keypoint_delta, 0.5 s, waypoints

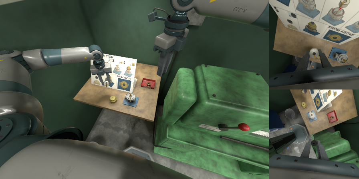R 126 297 336, 0 100 0, 73 0 68, 25. L -221 561 498, 0 100 0, 98 0 18, 40. Base. Head 18 52. Camera 1559, 0 79 61, 100 0 0

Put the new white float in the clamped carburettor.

R501500500505500507492500494 L687496434494500473506500525 B500500500
